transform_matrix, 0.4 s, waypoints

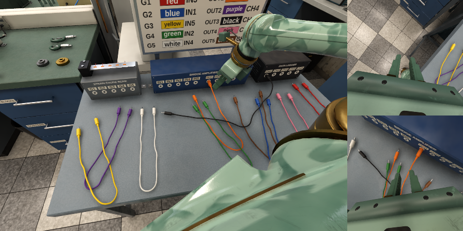R 389 -413 110, 32 9 -94, 27 -96 0, 23. L 466 316 152, 33 1 -94, 1 -100 0, 23. Base. Head -35 53. Camera 139 -42 475, 49 -34 -80, -57 -82 0
right matrix: 0.907 0.273 0.320 0.389 0.258 -0.962 0.087 -0.413 0.332 0.003 -0.943 0.110; gripper: 0.023
left matrix: 0.942 0.006 0.335 0.466 0.004 -1.000 0.006 0.316 0.335 -0.004 -0.942 0.152; gripper: 0.023
base: 0.000 0.000 0.000
head: -0.604 0.929

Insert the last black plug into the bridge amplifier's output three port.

right matrix: 0.721 0.642 0.261 0.428 0.603 -0.767 0.221 -0.254 0.342 -0.002 -0.940 0.088
left matrix: 0.942 0.006 0.335 0.466 0.004 -1.000 0.005 0.316 0.335 -0.004 -0.942 0.152
